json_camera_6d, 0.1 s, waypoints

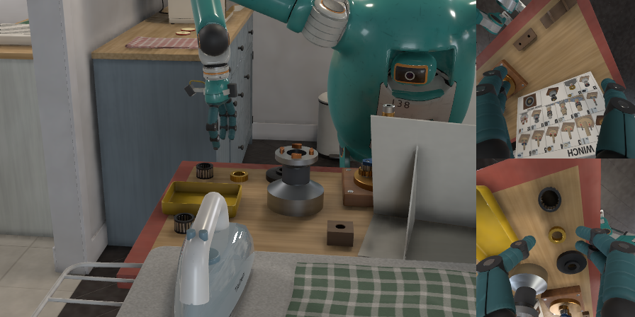R -39 -49 1572, 7 94 33, 32 -33 89, 56, tips 0 -37 145, 12 36 146, -12 36 147. L 630 -182 1347, 0 94 35, 70 25 -67, 126, tips 0 75 145, 12 -74 147, -12 -74 147. Camera 610, 0 -94 -35
{"right": {"position": [-0.039, -0.049, 1.572], "rotation": [-0.944, -0.043, 0.328, 0.323, -0.333, 0.886], "gripper": 0.056, "thumb": [0.000, -0.037, 0.145], "index": [0.012, 0.036, 0.146], "middle": [-0.012, 0.036, 0.147]}, "left": {"position": [0.630, -0.182, 1.347], "rotation": [0.718, -0.247, 0.651, 0.696, 0.251, -0.672], "gripper": 0.126, "thumb": [0.000, 0.075, 0.145], "index": [0.012, -0.074, 0.147], "middle": [-0.012, -0.074, 0.147]}}

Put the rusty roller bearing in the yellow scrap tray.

{"right": {"position": [0.006, -0.074, 1.557], "rotation": [-0.941, -0.014, 0.338, 0.323, -0.334, 0.885], "gripper": 0.056, "thumb": [0.000, -0.038, 0.145], "index": [0.012, 0.036, 0.146], "middle": [-0.012, 0.036, 0.147]}, "left": {"position": [0.631, -0.183, 1.347], "rotation": [0.718, -0.236, 0.655, 0.696, 0.244, -0.675], "gripper": 0.126, "thumb": [0.000, 0.075, 0.145], "index": [0.012, -0.074, 0.147], "middle": [-0.012, -0.074, 0.147]}}
